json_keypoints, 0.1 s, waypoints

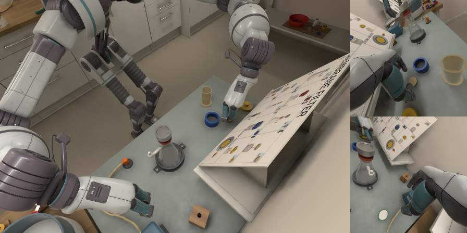R 643 -632 1002, -1 0 -100, 93 38 -1, 66, tips 21 14 153, 29 100 154, 6 101 154. L 749 -152 883, 0 0 -100, -4 100 0, 28, tips 24 -25 133, 25 -92 135, 9 -55 93. Camera 848 -641 1525, -37 47 -80, 86 51 -9
{"right": {"points": [643.5, -632.1, 1122.5, 602.7, -647.9, 1002.7, 682.5, -615.6, 1002.2], "thumb": [21.2, 14.3, 153.4], "index": [29.4, 100.3, 154.3], "middle": [6.0, 101.3, 154.4]}, "left": {"points": [749.0, -152.4, 1003.2, 747.9, -128.4, 883.2, 749.6, -176.1, 883.2], "thumb": [23.8, -25.0, 133.0], "index": [24.7, -91.6, 135.4], "middle": [8.8, -54.7, 93.0]}}

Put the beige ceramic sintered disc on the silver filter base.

{"right": {"points": [643.5, -631.8, 1122.3, 602.6, -647.8, 1002.6, 682.9, -615.8, 1002.1], "thumb": [21.3, 14.3, 153.4], "index": [29.3, 100.5, 154.3], "middle": [6.0, 101.4, 154.3]}, "left": {"points": [750.0, -151.1, 997.7, 749.3, -127.6, 877.6, 751.4, -175.3, 877.8], "thumb": [23.6, -24.7, 133.3], "index": [24.5, -91.5, 134.5], "middle": [8.8, -54.8, 93.1]}}
